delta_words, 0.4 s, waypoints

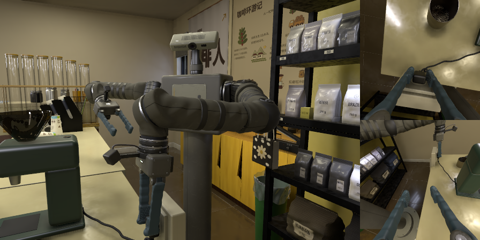R -233 161 926, 59 57 -58, -70 0 -71, 60. L -71 294 489, -8 100 -6, -45 1 89, 35. Camera 386, 0 13 99, 100 0 0

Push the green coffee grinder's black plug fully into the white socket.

R right 2 up 1 away 1 tipaway 0 L left 1 down 1 near 2 tipaway 1 ccw 1 tipright 1 close 35
